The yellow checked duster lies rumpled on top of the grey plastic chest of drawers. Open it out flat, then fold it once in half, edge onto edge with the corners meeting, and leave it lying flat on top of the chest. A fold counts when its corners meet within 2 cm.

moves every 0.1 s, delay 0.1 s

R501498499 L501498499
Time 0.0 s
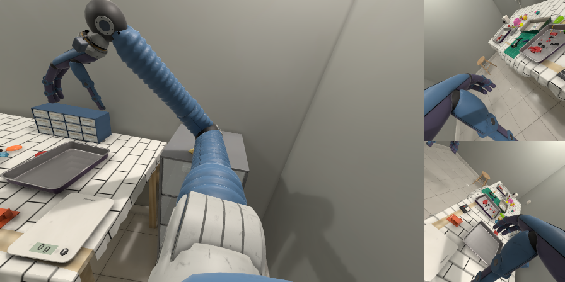C526 R410543369500600500400500507116t515473639i523611642m506611642r489611637e510574413 L331559263500600500600500492116t515527639i523389642m506389642r490388637e372541143

R501495499 L501495499e499504506
R502490499e498498499 L502489499e499510509
R503482498500500501500e497493499 L502482499500500501500e500510511
R502476498e498485499 L502476498e501504513
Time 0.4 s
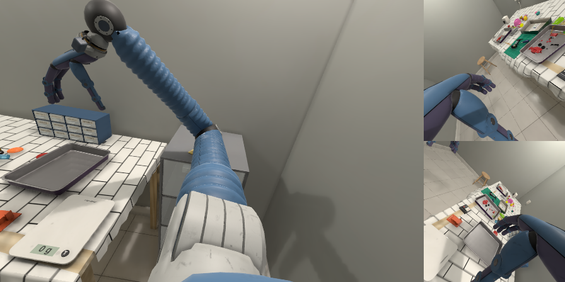C526 R409543369500600500400500507116t515473639i523611642m506611642r489611637e509575413 L330559263500600500600500492116t515527639i523389642m506389642r490388637e371545144

R502472498e499478500 L502472499e502500514
R501472499e500477500 L502472499e502496513
R501478499e500483499 L501479499e502496510
R500481499e501485499 L500482499e503495509
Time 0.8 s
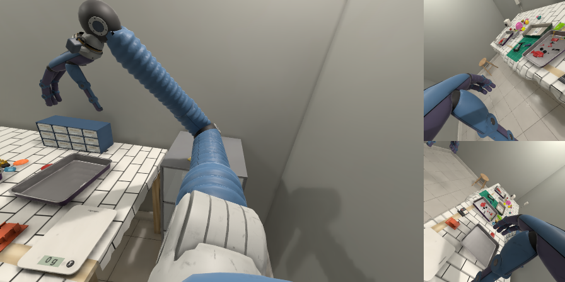C526 R406541369499600500400499507116t515473639i523611642m506611642r489611637e504574413 L326556263499600500600501493116t515527639i523389642m506389642r490388637e368553148

R501479499e501483499 L500479499e503492509
R501479499e500484499 L502479499e503491508
R501480498e500485499 L502481498e503493509
R501477498e500482499 L500479499e503492510
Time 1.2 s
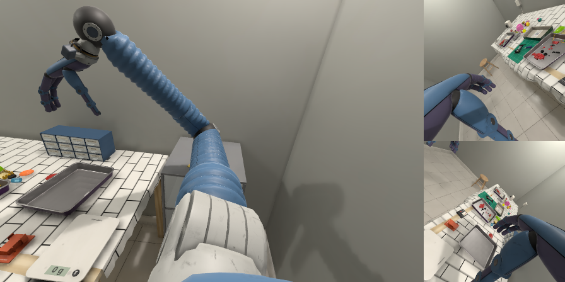C526 R402541370499600500400499507116t515473639i523611642m506611642r489611637e502574413 L323557264499600500600501492116t515527639i523389642m506389642r490388637e366558150

R501478499e500483499 L500479499e503492510
R500481499e499486499 L501482499e503493509
R500481498e499486499 L501482499e503495510
R501480498e499485499 L500481499e503496512
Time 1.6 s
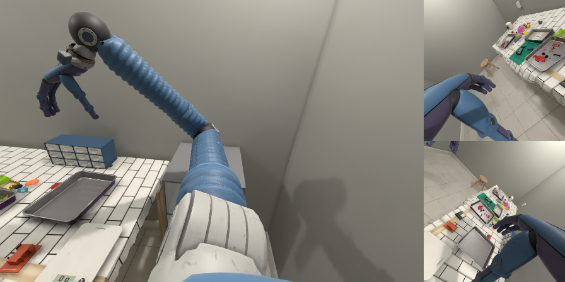C526 R399542370499600500400499507116t515473639i523611642m506611642r489611637e499574413 L320558264499600500600501493116t515527639i523389642m506389642r490388637e365563153

R501482499e498488498 L501484499e503499513
R500488499e495496497 L501489498e504504512
Re495502497 L501495499e503508513
L501499499500500499500e502508509
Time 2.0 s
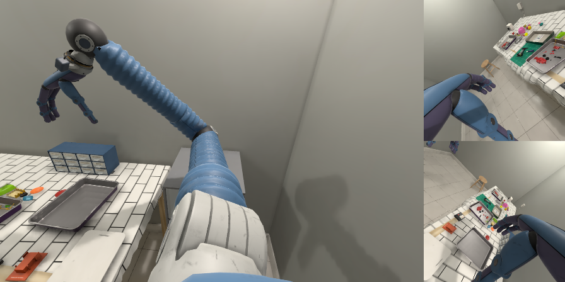C526 R397544370499600500400499507116t515473639i523611642m506611642r489611637e496576413 L317560264499600500600501493116t515527639i523389642m506389642r490388637e364571157

R501500498500500499500
hold
hold
R507498504501501502500t500502501i500498500m500498500r500498500
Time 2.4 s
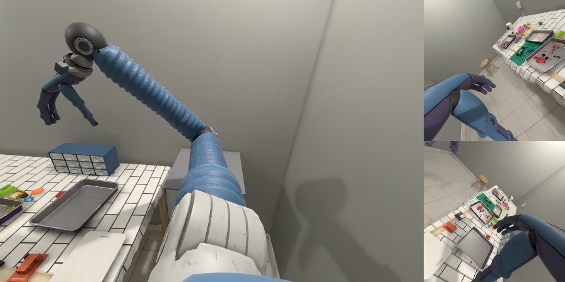C526 R397545370500600500400500507116t515473639i523611642m506611642r489611637e496576412 L317562264500600500600499493116t515527639i523389642m506389642r490388637e364573158

R512501510501503504500t500505502i500495500m500495500r500495500e497532494 L501497499
R515505514500504504500t500507502i500492500m500492500r500492500e502535493
R518506517500505504500t500509502i500490500m500490500r500490500e510531493
R522507520501506504500t500510501i500490500m500489500r500490500e517529493
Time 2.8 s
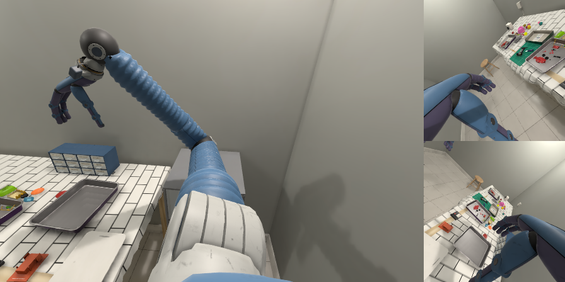C526 R401547375495600500401495511109t515479641i523604642m506604642r489605637e496586411 L317561264500600500600500493116t515527639i523389642m506389642r490388637e364573158

R525507523501507503500t500508503i500490500m500489500r500490500e523527493
R527508525501507503500t500510500i500490500m500490500r500490500e526526492
R529509527502508503500i500490500m500490500r500489500e530525491
R531512529502509502500t500504498i500489500m500490500r500489500e536523490
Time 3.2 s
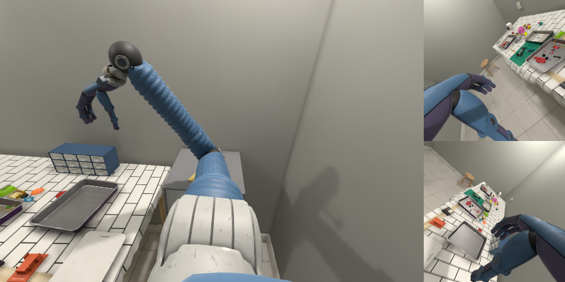C526 R411551385489599501403489521083t515492643i523590642m506590642r490591637e504598407 L317561264500600500600500493116t515527639i523389642m506389642r490388637e364573158

R533512530501509502500t500503499i500489500m500489500r500489500e541518489
R535513531501510502500t500508499i500495500m500495500r500495500e548516488
R537514532501510501500t500510500i500496500m500495500r500496500e546517486
R538515532501510501500t500508501e545517483
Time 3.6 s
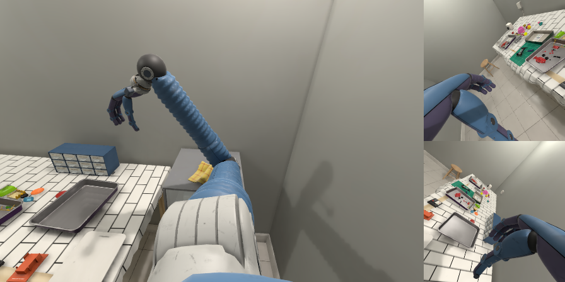C526 R425558399486599504407486535066t515498643i523579642m506579642r490580637e521606403 L317561264500600500600500493116t515527639i523389642m506389642r490388637e364573158

R539516531501510501500t500504500m500498500e546516481
R542517530501511500500t500504500e545516479
R543518530501511500500t500502501i500498500m500499500e535522477
R544518528501511500500t500501500i500499500m501500500e527527475
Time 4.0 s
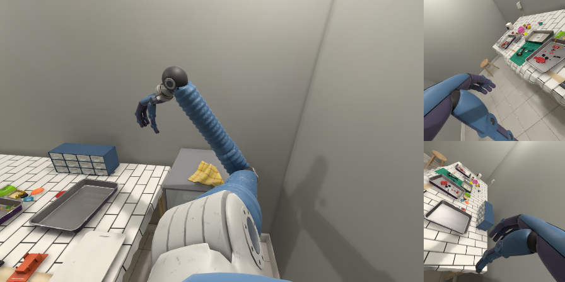C526 R442566413486599507414484549057t515505643i523577642m506577642r490578637e540613395 L317561264500600500600500493116t515527639i523389642m506389642r490388637e364573158

R544520526500511499500m500501500e533520475
R544520523500511499500i500501500m500501500e541511474
R546520521500510499500e537513473
R546520519500510499500
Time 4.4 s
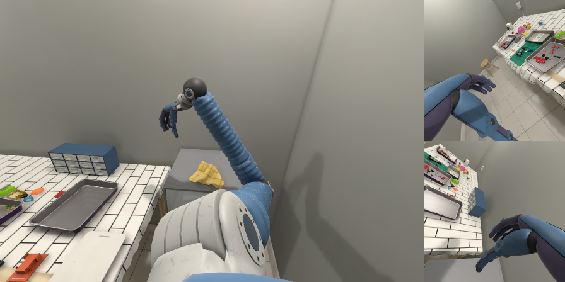C526 R460575425488599509423485562056t515505644i523577642m506577642r490578637e554621384 L317561264500600500600500493116t515527639i523389642m506389642r490388637e364573158

R544520518499510498500e532509473
R542520516499510498500e541499472
R541519514499510498500
R539518512498509498500
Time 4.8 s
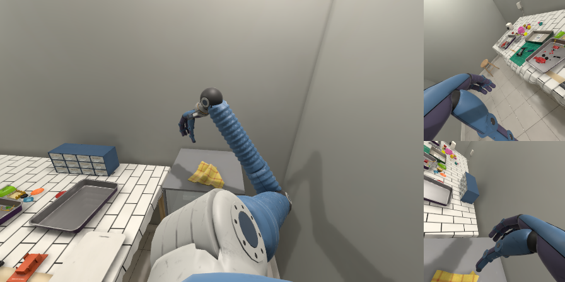C526 R479585433491599509433487573056t515506644i523577642m506577642r490578637e569625373 L317561264500600500600500493116t515527639i523389642m506389642r490388637e364573158

R536516511498508497500
R534515510498508497500
R532514509497507498500 L501498499
R528513508497506498500
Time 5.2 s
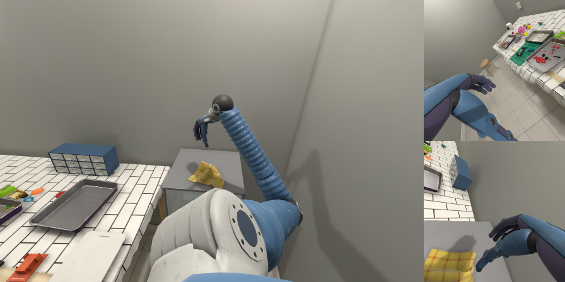C526 R494592438495600506442492581056t515506644i523577642m506577642r490578637e576628364 L317561264500600500600500493116t515527639i523389642m506389642r490388637e364573159

R525511507497506498500
R521508505497505497500
R516506504497503497500
R509502502
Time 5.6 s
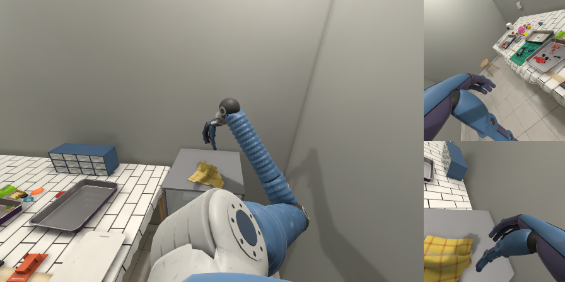C526 R503597441499600501448498585056t515506644i523577642m506577642r490578637e580629359 L316561264500600500600500493116t515527639i523389642m506389642r490388637e364573159

R504499500
hold
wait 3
R502497498
hold
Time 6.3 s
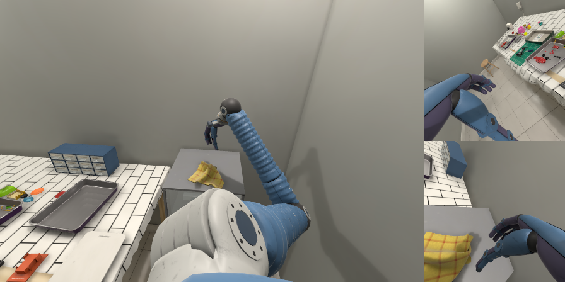C526 R505598441500600500448500586056t515506644i523577642m506577642r490578637e580629359 L316561264500600500600500493116t515527639i523389642m506389642r490388637e364573159

R501497498
hold
hold
R503500500500496500500t499501500i500499500m500499500r500499500
R505503501500492500500t499504500i500496500m500496500r500496500
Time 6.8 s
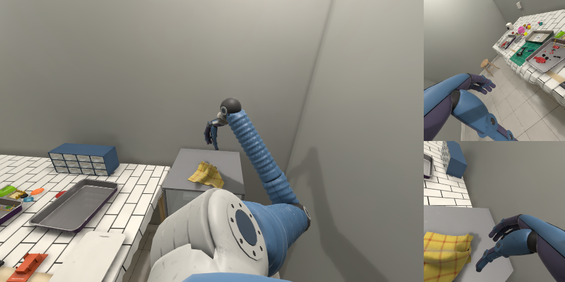C526 R505598441500600500448500585056t515506644i523577642m506577642r490578637e581629359 L316561264500600500600500493116t515527639i523389642m506389642r490388637e364573159

R506505502500489500500t500508501i500492500m500492500r500492500
R506505502500487501500t500505501i500495500m500490500r500490500
R507506502500485501500t500505500i500495500m500495500r500495500
R508507502500484500500t500504500i500495500m500496500r500497500
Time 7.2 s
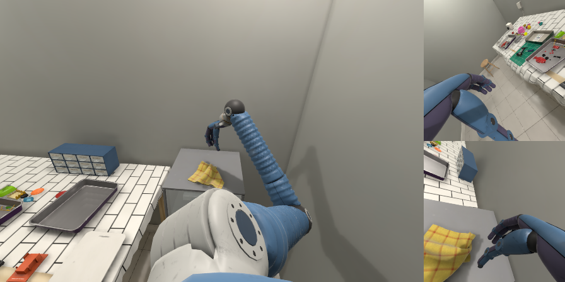C526 R507600442499600500434499575041t515512645i523570642m506568642r490568637e581630357 L316561264500600500600500493116t515527639i523389642m506389642r490388637e364573159

R508508502500483500500t500504500i500496500
R508508502500482500500
R508509503500481500500r500499500
R508510503500481500500
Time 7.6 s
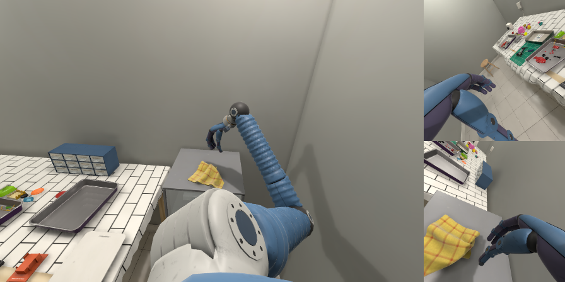C526 R510605443500600500417500555034t515516644i523566642m506565642r490567637e582630356 L316561264500600500600500493116t515527639i523389642m506389642r490388637e364573159

R508510502500481500500
R507510502500480500500
R506510501500481500500
R506510501500482501500
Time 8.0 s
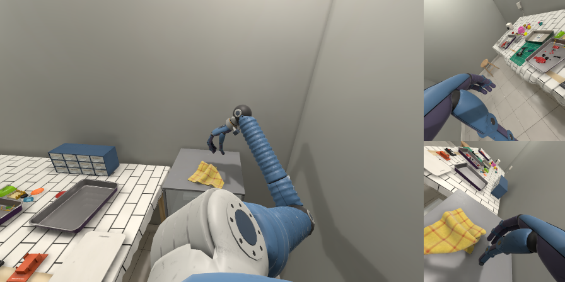C526 R513610445500600500404500529034t515517644i523566642m506565642r490566637e582630356 L316561264500600500600500493116t515527639i523389642m506389642r490388637e364573159

R506510501500482500500
R505510501500483500500
R504508501500485500500e501494504
R504507500500486500500e509487503
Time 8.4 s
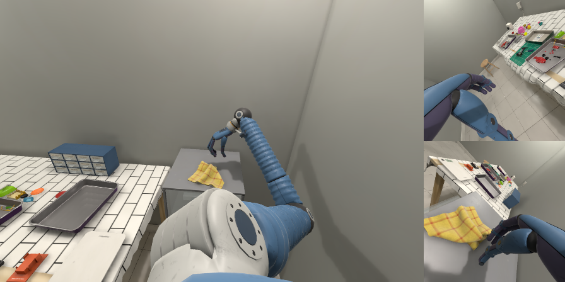C526 R515615446499600500400499504034t515517644i523566642m506565642r490566637e582629357 L316561264500600500600500493116t515527639i523389642m506389642r490388637e364573158

R503506500500488500500e515480502
R503505500500490500500e510485502
R502501499500494500500
hold
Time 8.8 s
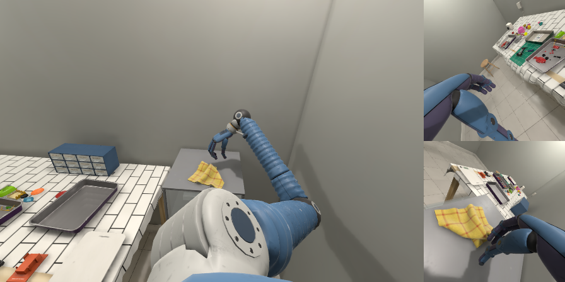C526 R516618446500600500401500487034t515517644i523566642m506565642r490566637e587623357 L316561264500600500600500493116t515527639i523389642m506389642r490388637e363573158

R501499499
hold
R501499499
R502503500501500499500
R504507501503500498500
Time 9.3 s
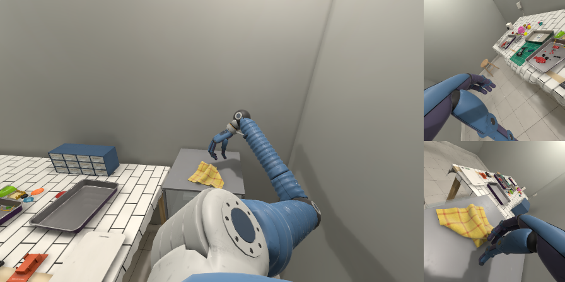C526 R516619446500600500401500486034t515517644i523566642m506565642r490566637e587623357 L316561264500600500600500493116t515527639i523389642m506389642r490388637e364573158

R504512501504500497500
R503515500505500497500
R499515499505500497500
R496515496505499497500
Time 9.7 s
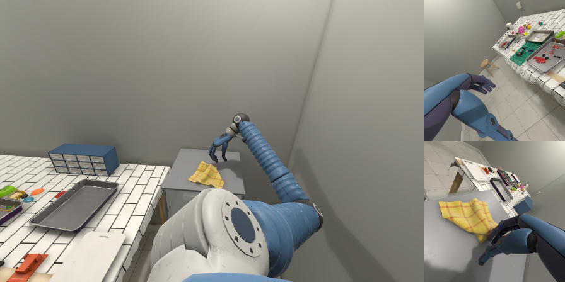C526 R517624447504600506401504486034t515517644i523566642m506565642r490566637e588624355 L316561264500600500600500493116t515527639i523389642m506389642r490388637e364573158

R495512495504499497500
R495510495503500498500
R496507496502500499500
R497506497
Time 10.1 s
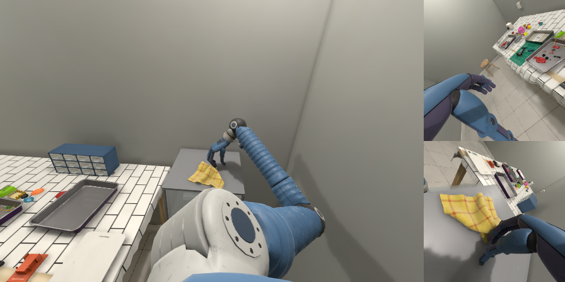C526 R515630446508599511401509486034t515517644i523566642m506565642r490566637e589626352 L316561264500600500600500493116t515527639i523389642m506389642r490388637e364573158

R499505498
R500504498
R501502498
hold
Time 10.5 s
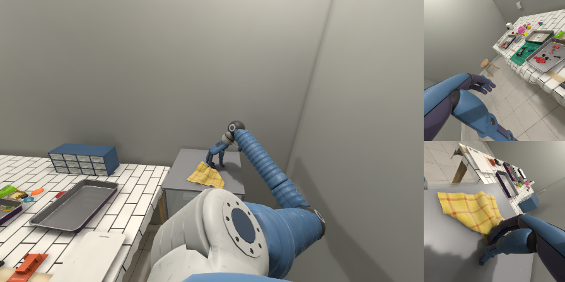C526 R514633446508599512401510486033t515517644i523565642m506565642r490566637e589627351 L316561264500600500600500493116t515527639i523389642m506389642r490388637e364573159

hold
hold
R504500502i501502501
R508500504500501499500
R511499506500502499500
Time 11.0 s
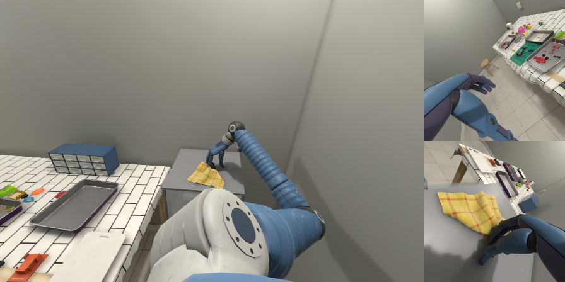C526 R514633446508599512401509486033t515517644i523565642m506565642r490566637e589627351 L316561264500600500600500493116t515527639i523389642m506389642r490388637e364573159

R513500507
R516500509501502500500
R518500511
R519500512500502500500i499500500
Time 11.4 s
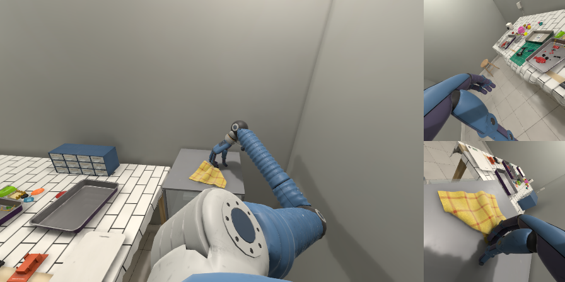C526 R519633449508599512401510489034t515517644i524566642m506565642r490566637e589626351 L316561264500600500600500493116t515527639i523389642m506389642r490388637e364573159

R519500513500502499500
R519500513500503499500
R519500513
R518500513501502500500
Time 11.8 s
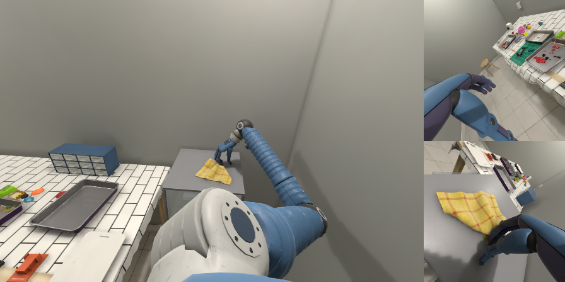C526 R526634455509599511401510492034t515517644i523565642m506565642r490566637e590625352 L316561264500600500600500493116t515527639i523389642m506389642r490388637e364573159

R517500513501503499500
R516500512
R514499510500502499500
R511500508i501501501
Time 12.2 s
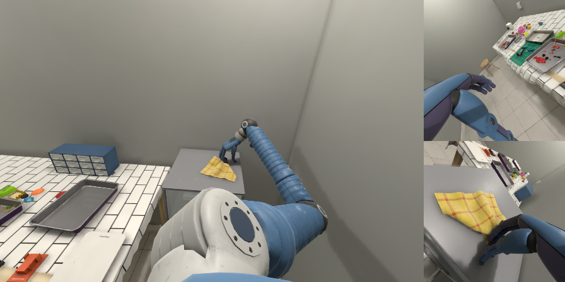C526 R533634461509599511401510495033t515517644i523565642m506565642r490566637e590623354 L316561264500600500600500493116t515527639i523389642m506389642r490388637e364573159

R509500506501501500500
hold
hold
Ri500501501
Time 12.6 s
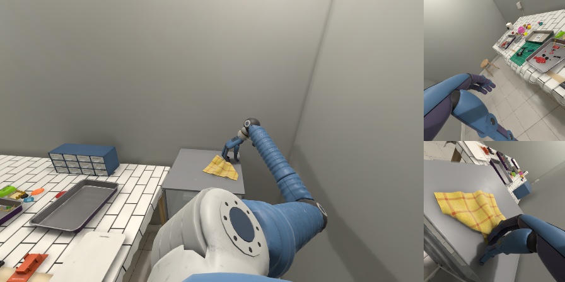C526 R536633463509599511400509497034t515517644i523566642m506565642r490566637e590622354 L316561264500600500600500493116t515527639i523389642m506389642r490388637e364573159

hold
R502498499500500499500t500498500i500503501m500502500r500502500
R503491500500499499500
R504482500499498499500i500504500
R499473497499498499500
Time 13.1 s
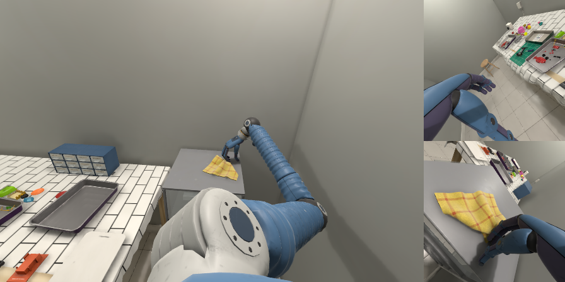C526 R537632463509599511401510496037t515516644i523568643m506567642r490568637e590621355 L316561264500600500600500493116t515527639i523389642m506389642r490388637e364573159

R492468494499497500500i500499499
R482469490498496500500
R473474486498496500500
R467480482498496499500
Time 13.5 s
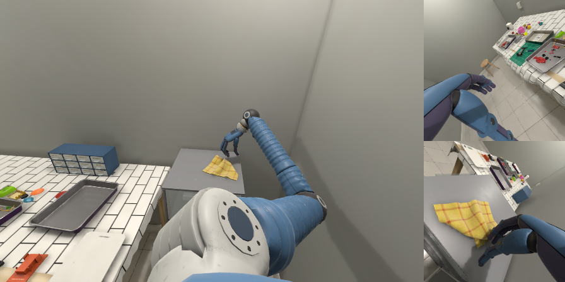C526 R533621461509599509401510491038t515515644i523568642m506567642r490568637e590616359 L316561264500600500600500493116t515527639i523389642m506389642r490388637e363573158

R464485479498496500500
R462492476497496500500
R463498475497496500500
R464503477498496500500
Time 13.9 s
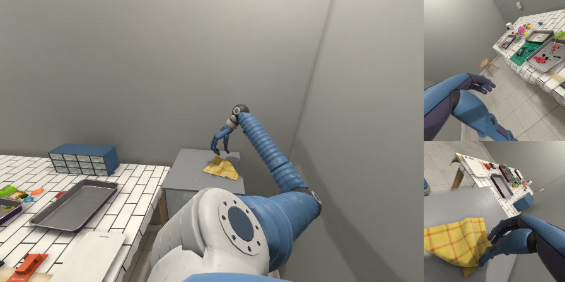C526 R518615453510599507402511485038t515515644i523568642m506567642r490568637e588616362 L316561264500600500600500493116t515527639i523389642m506389642r490388637e364573158

R466506479498496500500
R470508482498496500500
R474509484498497501500
R479508487498498501500
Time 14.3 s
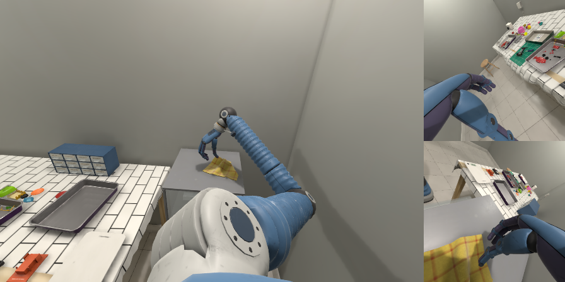C526 R503618444510599505403511479038t515515644i523568642m506567642r490568637e584618364 L316561264500600500600500493116t515527639i523389642m506389642r490388637e364573158

R484506491499498500500
R492502495
R498499497
hold
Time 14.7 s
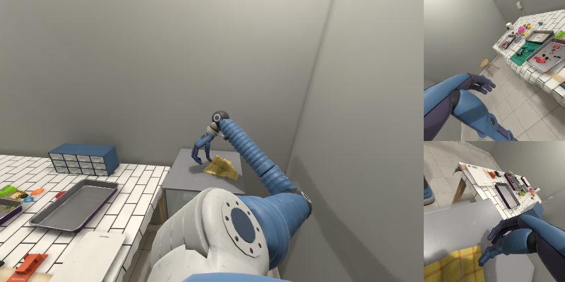C526 R496622440510599503404511476038t515515644i523568642m506567642r490568637e582620365 L316561264500600500600500493116t515527639i523389642m506389642r490388637e364573158

hold
R501504499
R501510499
R502514499500499501500
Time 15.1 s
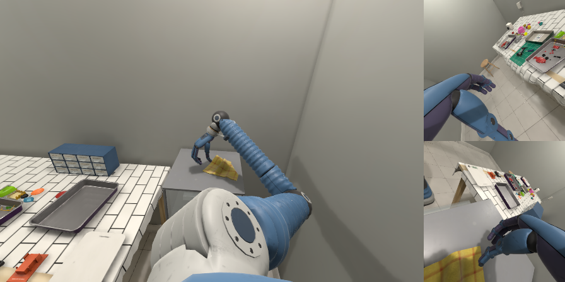C526 R496622440510599503403511476038t515515644i523568642m506567642r490568637e582620364 L316561264500600500600500493116t515527639i523389642m506389642r490388637e364573158

R502515499
R501514499500499500500
R501512499
R501510499
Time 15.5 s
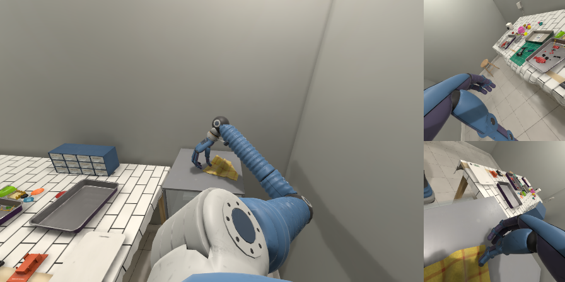C526 R496629440510599503404510475038t515515644i523568642m506567642r490568637e583623362 L316561264500600500600500493116t515527639i523389642m506389642r490388637e364573158

R501508499
R501506499e501500500
R501504499
R501502499
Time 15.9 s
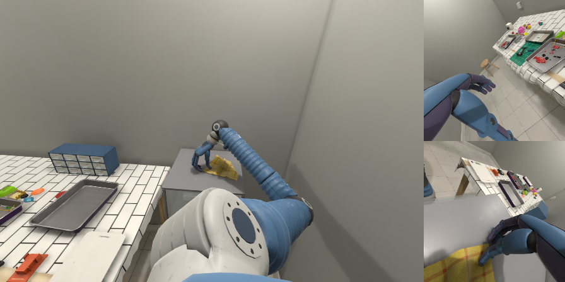C526 R496633440510599503404510475038t515515644i523568642m506567642r490568637e583624361 L316561264500600500600500493116t515527639i523389642m506389642r490388637e364573158

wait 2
Rt500501500
Ri499500501
R501500499
R501501499
hold
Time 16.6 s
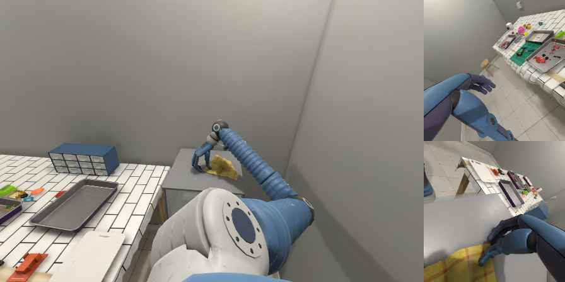C526 R496634440510599503404510475037t515515644i523567642m506567642r490568637e583624361 L316561264500600500600500493116t515527639i523389642m506389642r490388637e364573159

R501501500
hold
Ri500502501
Rt500502500i500499500m500498500r500498500
Rt500505500i500495500m500495500r500495500
Rt500505500m500495500r500495500
Rt500505500i500496500m500495500r500495500
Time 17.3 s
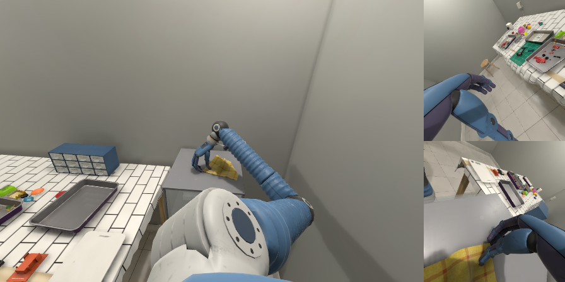C526 R496634440509600503404510475033t515517644i523565642m506565642r490566637e583624361 L316561264500600500600500493116t515527639i523389642m506389642r490388637e364573159

Rt500505500i500496500m500495500r500495500
Rt500505500i500496500m500495500r500495500
Rt500505500i500496500m500495500r500495500
Rt500505500i500496500m500495500r500495500
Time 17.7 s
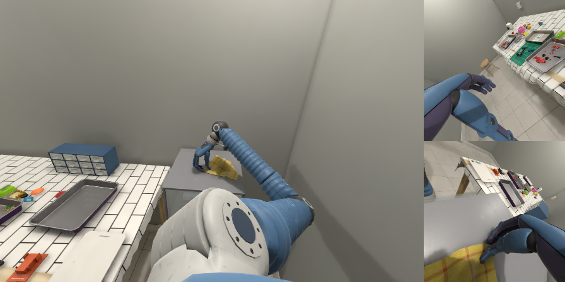C526 R496634441510599503404510475023t515520644i523559642m506558642r490559637e583624361 L316561264500600500600500493116t515527639i523389642m506389642r490388637e364573159

Rt500505500i500496500m500495500r500495500
Rt500505500i500496500m500495500r500495500
Rt500505500i500496500m500495500r500495500
Rt500505500i500496500m500495500r500495500
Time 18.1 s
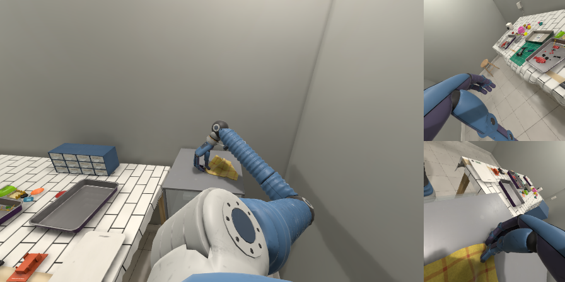C526 R496634441510599503404511475015t514523644i523554642m506552642r490553638e583624361 L316561264500600500600500493116t515527639i523389642m506389642r490388637e364573159

Rt501500500i500496500m500494500r500495500
Ri500495500m500494500r500495500
Ri500495500m500494499r500495500
Ri500495500r500495500
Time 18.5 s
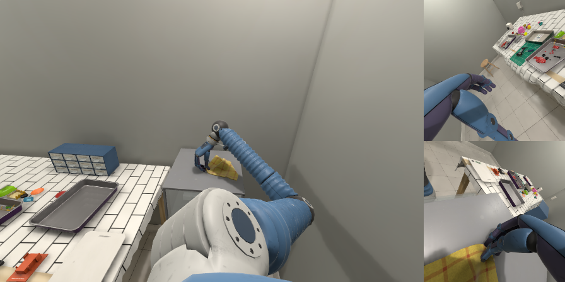C526 R496634441510599504404511475008t514523644i523548642m506545643r490546638e583624361 L316561264500600500600500493116t515527639i523389642m506389642r490388637e364573159

Ri500495500
Rt500502500i500499499
Rt501508500i499498498m500497499
Rt501514500i498495497m499496498
